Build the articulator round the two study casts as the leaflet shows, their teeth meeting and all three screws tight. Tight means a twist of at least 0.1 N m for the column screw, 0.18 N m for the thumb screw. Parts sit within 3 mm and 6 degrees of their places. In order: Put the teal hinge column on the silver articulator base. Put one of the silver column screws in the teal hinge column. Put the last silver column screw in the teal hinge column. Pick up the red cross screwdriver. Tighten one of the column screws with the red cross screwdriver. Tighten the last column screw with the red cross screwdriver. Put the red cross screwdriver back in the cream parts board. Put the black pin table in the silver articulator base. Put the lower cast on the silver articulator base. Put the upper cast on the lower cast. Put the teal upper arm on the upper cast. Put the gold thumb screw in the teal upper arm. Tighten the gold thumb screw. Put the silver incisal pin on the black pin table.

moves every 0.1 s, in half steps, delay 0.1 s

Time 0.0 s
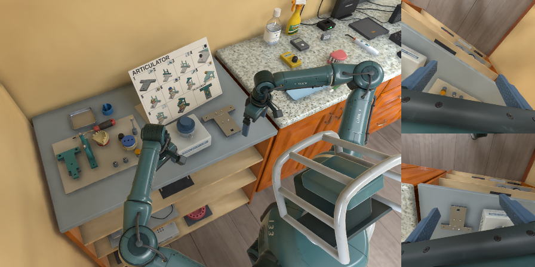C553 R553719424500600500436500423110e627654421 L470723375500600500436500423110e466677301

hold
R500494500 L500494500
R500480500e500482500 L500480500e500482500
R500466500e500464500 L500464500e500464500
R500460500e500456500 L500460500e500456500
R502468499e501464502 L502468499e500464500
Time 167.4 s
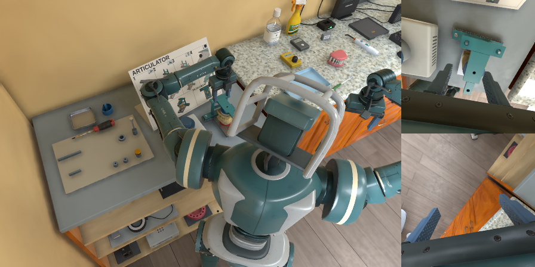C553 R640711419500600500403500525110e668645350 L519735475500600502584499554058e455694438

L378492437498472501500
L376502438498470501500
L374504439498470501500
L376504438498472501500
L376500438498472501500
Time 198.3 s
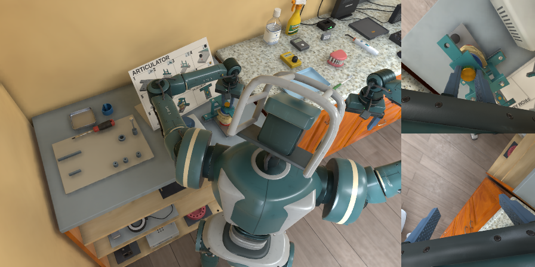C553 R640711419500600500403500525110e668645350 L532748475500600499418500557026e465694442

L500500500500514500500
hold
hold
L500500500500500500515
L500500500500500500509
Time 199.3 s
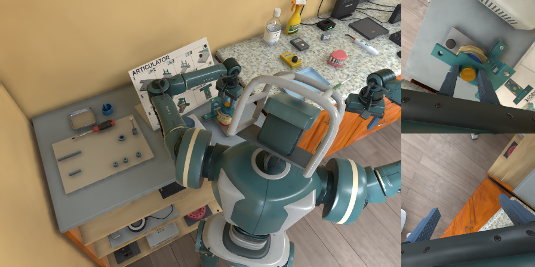C553 R639711419500600500403500525110e668645350 L532747475500600499417500556035e465694442

L501500502500378500500
L500500500500376500500e502498501
L500500500500376500500
L500498500500376500500
L500500500500376500500
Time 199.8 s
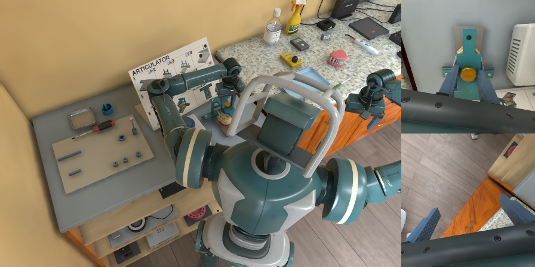C553 R639711419500600500403500525110e668645350 L533747475500600499412500452035e465695442

L500500500500376500500
L500500500500378500500
L499500498500376500500
L499502498500376500500e496498499
L500502500500376500500
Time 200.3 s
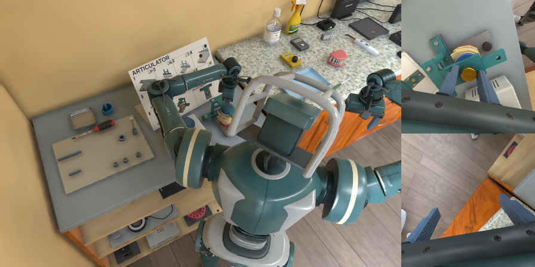C553 R640711419500600500403500525110e668645350 L533747475501600500505500400035e465696442

L500500500500376500500
L502498499500376500500
L500500500500376500500
L500500500500376500500
L500500500500376500500
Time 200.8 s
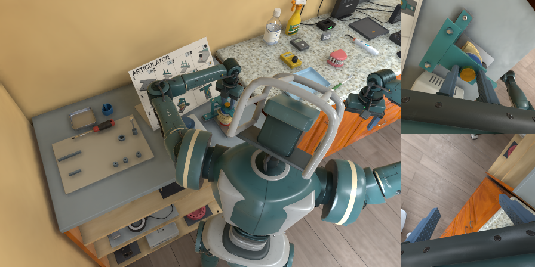C553 R640711419500600500403500525110e668646350 L532748476501600501592500460035e465697442

L500500500500376500500
L500500500498376501500
L500502500498376501500
L500502500500376500500e500496500
L500500500500404500500
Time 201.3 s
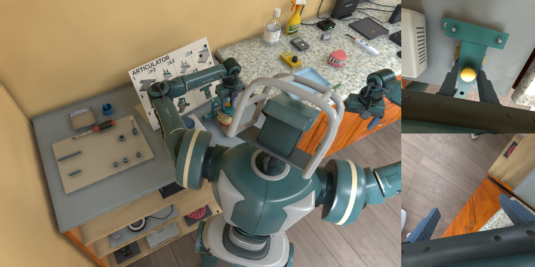C553 R639711419500600500403500525110e668646350 L532748475500600500576500565035e465698442

L500500500500450500500
hold
hold
hold
L500500500500500500465
hold
